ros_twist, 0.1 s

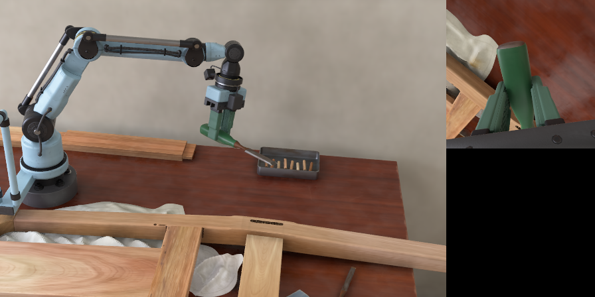R 448 55 987, -12 -23 -96, 64 72 -26, 30. Camera 628 -1559 1947, -9 85 -53, 99 12 2

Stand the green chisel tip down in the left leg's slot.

twist: {linear: {x: 0.030, y: -0.039, z: 0.041}, angular: {x: -0.24, y: 0.14, z: 0.57}}
gripper: {position: 0.000}
